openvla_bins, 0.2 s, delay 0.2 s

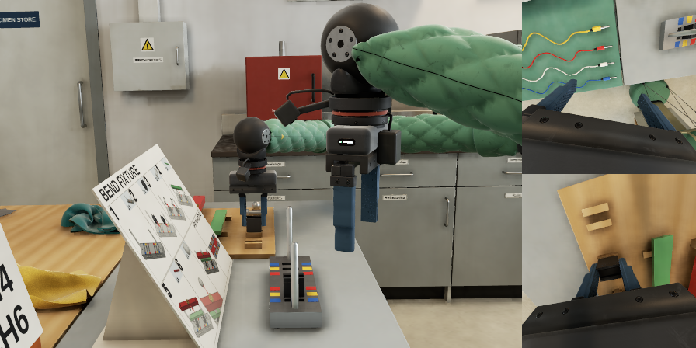R -17 114 1311, 2 98 19, -100 2 2, 36. L 115 60 638, 2 98 20, 40 -19 90, 110. Camera 420, -2 -98 -20

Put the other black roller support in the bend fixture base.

128 109 121 128 128 128 60 128 128 128 128 128 128 255
